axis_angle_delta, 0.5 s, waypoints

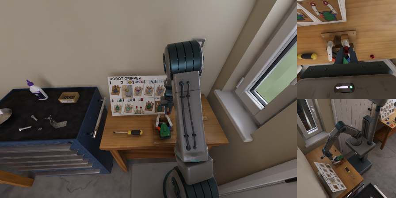R 491 -11 111, -17 0 -98, -1 -100 0, 16. Base. Camera 4 146 770, 68 -3 -73, -5 -100 0

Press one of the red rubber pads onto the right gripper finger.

position: 0.6 0.5 0.0; rotation: 0.45 -0.04 -0.89 0.4; gripper: 0.0
base: 0.0 0.0 0.0
